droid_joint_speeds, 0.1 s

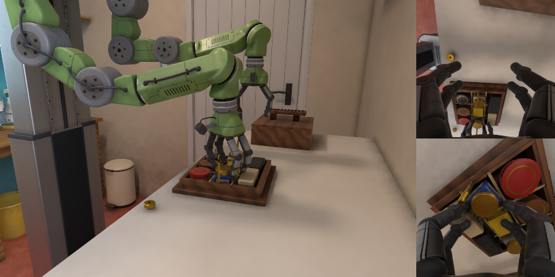R joints -15 8 36 61 140 126 0, 548 -52 65, 5 9 -99, -88 48 0, 55, tips 18 -35 147, 18 35 147, -18 34 147, -18 -35 147. L joints 6 -6 85 27 131 133 -50, 537 249 161, 0 0 -100, 100 10 0, 79, tips 19 48 146, 18 -48 147, -18 -48 147, -18 48 146. Torso joints 847. Base. Camera 763 -740 333, -36 90 -26, 93 37 0

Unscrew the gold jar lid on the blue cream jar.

[0.01, 0.00, 0.09, -0.14, -0.02, 0.09, -0.73, 0.57, 0.000, 0.000, 0.000, 0.000, 0.000, 0.000, 0.000, 0.000, 0.000, 0.000, 0.000, 0.000, 0.00, 0.00, 0.00, 0.00, 0.00, 0.00, 0.00, 0.37, 0.000, 0.000, 0.000, 0.000, 0.000, 0.000, 0.000, 0.000, 0.000, 0.000, 0.000, 0.000, 0.000, 0.000, 0.000, 0.00]
